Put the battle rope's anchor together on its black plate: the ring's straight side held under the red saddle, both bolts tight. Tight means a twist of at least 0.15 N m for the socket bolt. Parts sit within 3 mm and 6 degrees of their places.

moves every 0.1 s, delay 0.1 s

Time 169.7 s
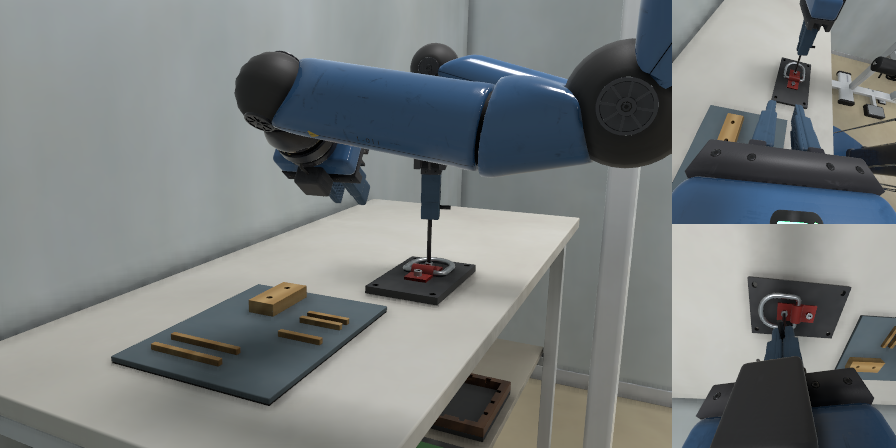C513 R537555498500600500479500402005e610509467 L505537452535557574590500457024e556505374

R501500500500478500500
R501500499500464500500
R500500499500452500500
R500500500500448500500
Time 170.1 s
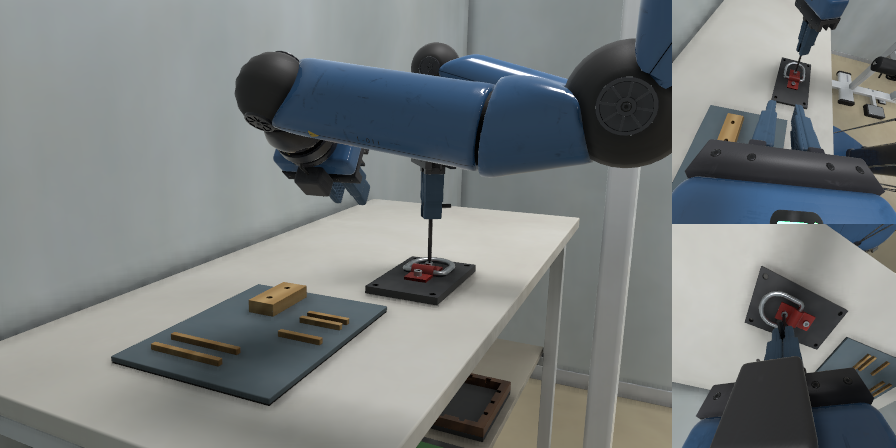C513 R538555498500600500531500405005e610509467 L505537452535557574590500457024e556505374

R500499500500447500500
R500499500500447500500
R500500500500447500500
R500500500500447500500
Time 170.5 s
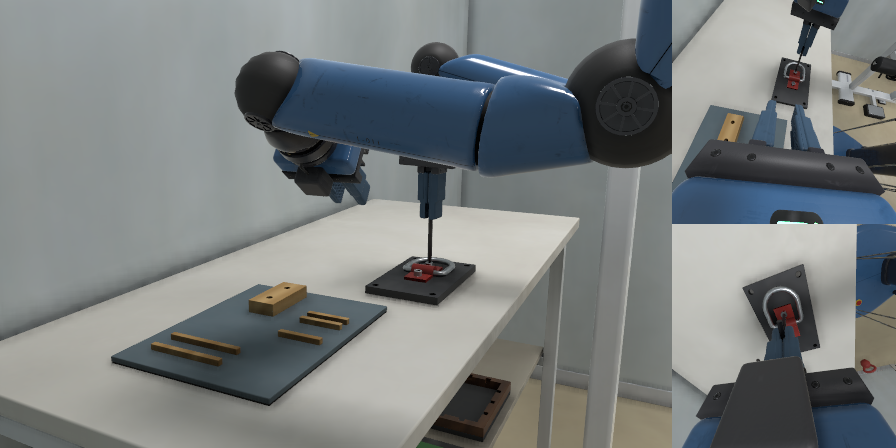C513 R538555498500600500591500458005e610509467 L505537452535557574590500457024e556505374

R500499500500447500500
R500499500500447500500
R500500500500446500500
R500500500500447500500
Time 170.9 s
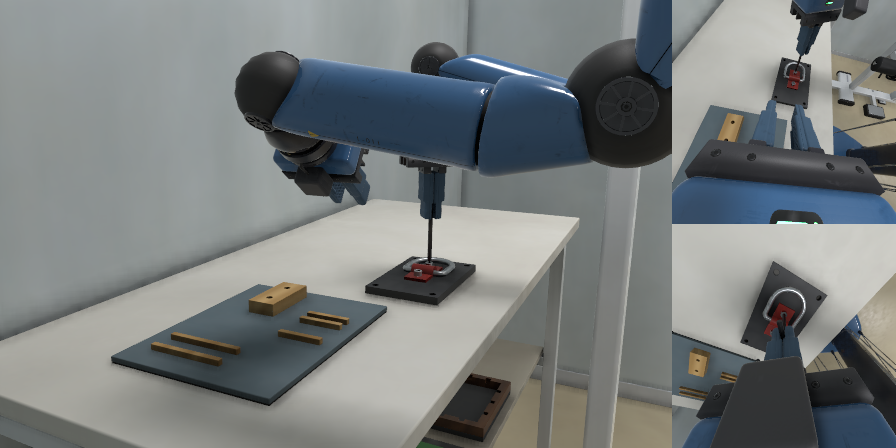C513 R538555499500600500596500528005e610509467 L505537452535557574590500457024e556505374

R500500500500447500500
R501499500500447500500
R501499499500447500500
R500500500500447500500
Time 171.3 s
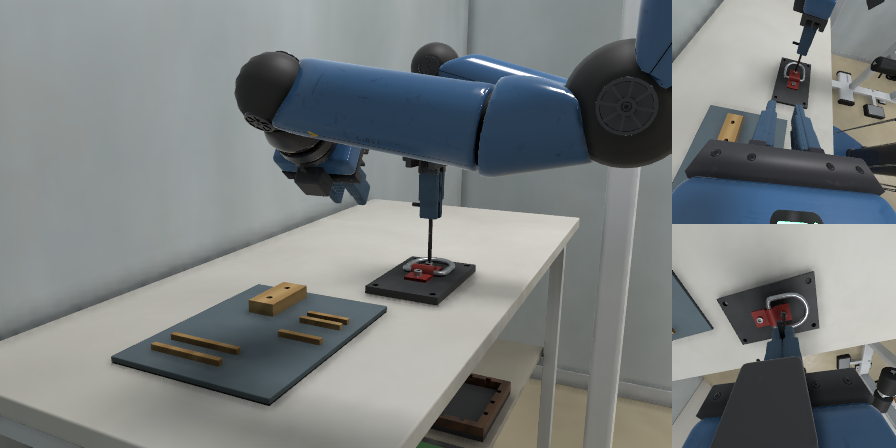C513 R538555499500600499535501594005e610509467 L505537452535557574590500457024e556505374

R499500499501446500500
R500500499501446500500
R500500500500447500500
R500499500500447500500
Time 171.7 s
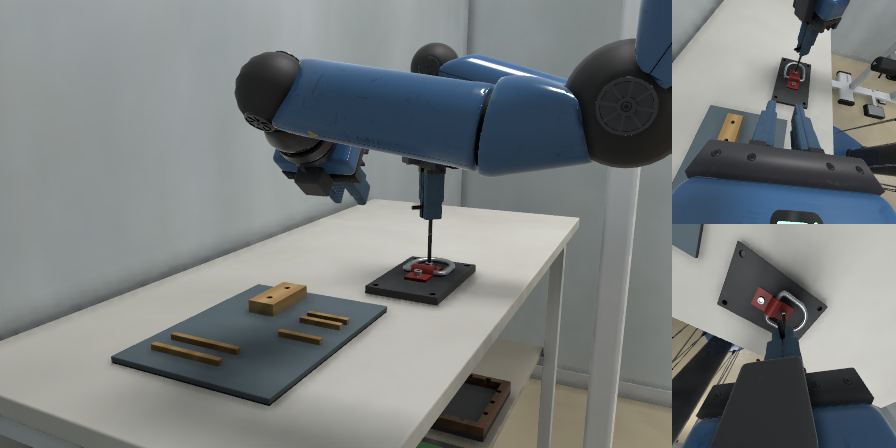C513 R538555499500600500464500593005e610509466 L505537452535557574590500457024e556505374

R500499500500447500500
R500500500500447500500
R500500500500447500500
R500499499500447500500
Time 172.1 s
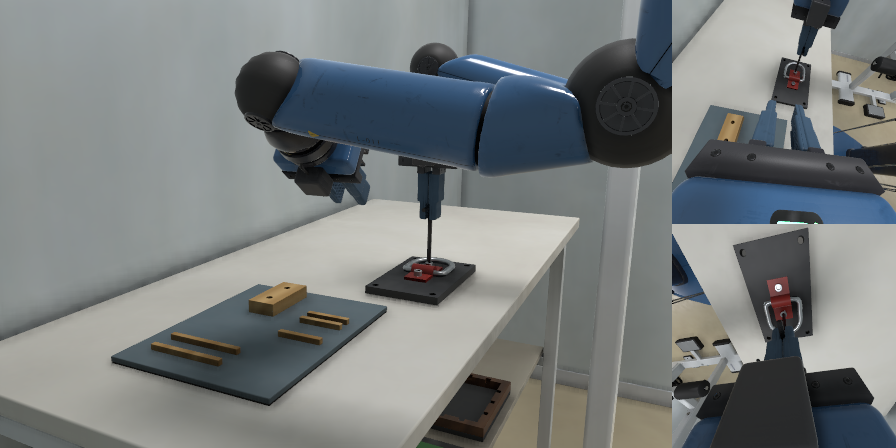C513 R537555499500600500407500538005e610509467 L505537452535557574590500457024e556505374

R500499499500449500500
R500499499500461500500
R500500500500477500500
R501501500500489501500
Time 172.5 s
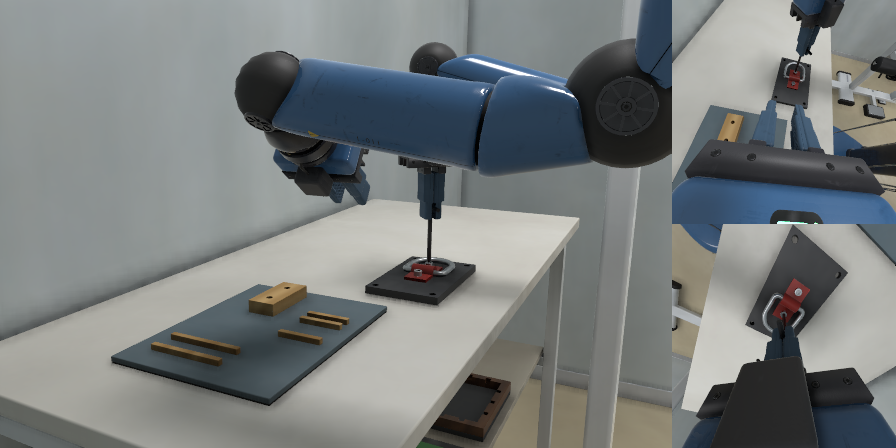C513 R537555498500600500405500470005e609509467 L505537452535557574590500457024e556505374

R501502500
R501502500
hold
R501502500
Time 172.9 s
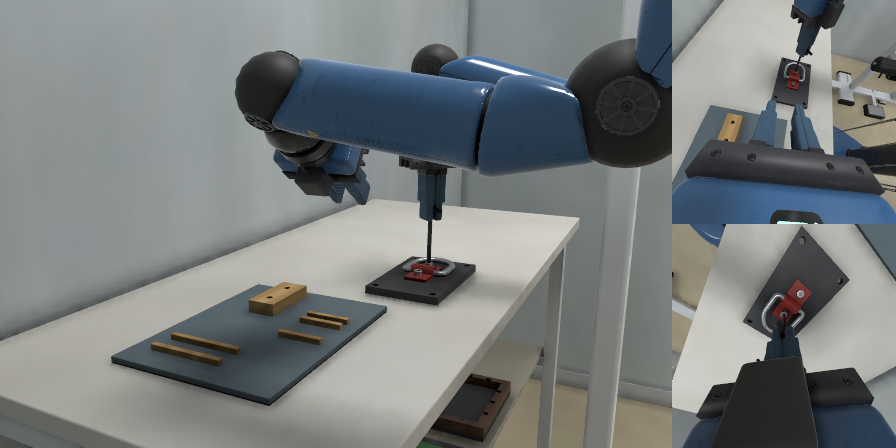C513 R537555498499600500406499467005e610509466 L505537452535557574590500457024e556505374

hold
R500502500500500499500
hold
hold
